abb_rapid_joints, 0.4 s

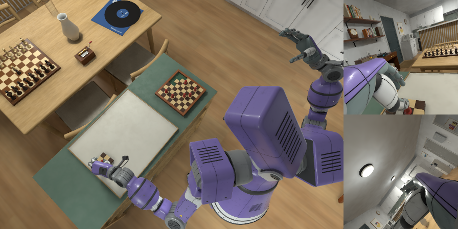R joints 39 42 17 120 -74 50 -119, 414 -200 546, 0 99 16, 97 -4 24, 96, tips 15 -12 123, 21 106 124, 4 106 125, -13 107 122. L joints -21 18 58 108 15 -41 50, 193 664 85, 44 26 -86, -16 -92 -36, 29, tips 15 -25 125, 24 -68 125, 6 -69 126, -10 -40 66. Torso joints 515. Base. Camera 5 338 1134, 34 -8 -94, -18 -98 2
T_ROB_R: MoveAbsJ [39.3,42.0,16.8,120.0,-74.4,49.9,-119.4], vmax, fine, tool0;
T_ROB_R: g_MoveTo 96.0;
T_ROB_R: Set_thumb [15.0,-12.0,123.1];
T_ROB_R: Set_index [21.1,105.6,124.2];
T_ROB_R: Set_middle [4.0,106.2,125.3];
T_ROB_R: Set_ring [-12.5,106.7,121.6];
T_ROB_L: MoveAbsJ [-21.0,18.4,57.8,108.3,15.4,-41.3,50.3], vmax, fine, tool0;
T_ROB_L: g_MoveTo 29.0;
T_ROB_L: Set_thumb [14.6,-24.8,124.5];
T_ROB_L: Set_index [23.6,-68.5,125.3];
T_ROB_L: Set_middle [6.1,-69.0,125.5];
T_ROB_L: Set_ring [-9.8,-39.7,65.6];
Set_torso [515.3];
Set_base [0.0,0.0,0.0];

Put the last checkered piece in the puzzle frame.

T_ROB_L: MoveAbsJ [-18.8,16.7,55.9,104.0,12.9,-37.3,49.5], vmax, fine, tool0;
T_ROB_L: Set_thumb [14.8,-24.0,124.6];
T_ROB_L: Set_ring [-9.8,-39.7,65.7];
Set_base [0.1,-0.1,0.0];
